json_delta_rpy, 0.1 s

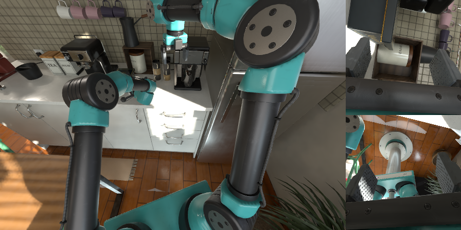R 606 -234 322, 0 0 -100, 0 -100 0, 94. L 805 14 101, 92 40 -4, 3 1 100, 94. Camera 44 -26 589, 63 -22 -75, -33 -94 0

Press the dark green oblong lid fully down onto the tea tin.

{"left": {"position": {"x": 4.0, "y": 1.6, "z": 13.4}, "rotation": {"roll": -1.1, "pitch": 2.4, "yaw": -1.8}}}
